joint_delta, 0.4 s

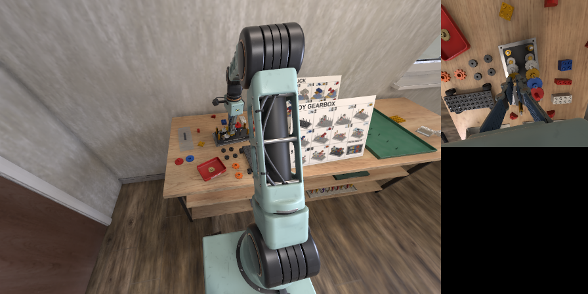R joints -3 35 -6 87 4 58 75, 581 -16 84, 0 0 -100, 98 18 0, 10. Torso joints 230. Base. Head -8 48. Camera -2 124 605, 66 -9 -74, -14 -99 0

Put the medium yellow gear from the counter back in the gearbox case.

R500507500505501488499490 E501499
